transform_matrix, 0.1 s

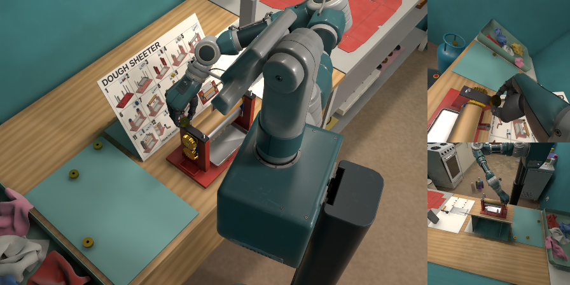R 389 -289 193, 0 0 -100, 44 90 0, 12, tips 15 29 125, 16 66 126, 6 45 70, -10 42 62, -22 41 56. Base. Camera -39 460 1220, 25 -55 -80, -91 -41 0
matrix: -0.896 0.444 0.001 0.389 0.444 0.896 0.004 -0.289 0.001 0.004 -1.000 0.193; gripper: 0.012; thumb: 0.015 0.029 0.125; index: 0.016 0.066 0.126; middle: 0.006 0.045 0.070; ring: -0.010 0.042 0.062; little: -0.022 0.041 0.056
base: 0.000 0.000 0.000

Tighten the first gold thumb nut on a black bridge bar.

matrix: -0.896 0.444 0.001 0.388 0.444 0.896 0.004 -0.289 0.001 0.004 -1.000 0.193; gripper: 0.015; thumb: 0.017 0.026 0.124; index: 0.014 0.068 0.126
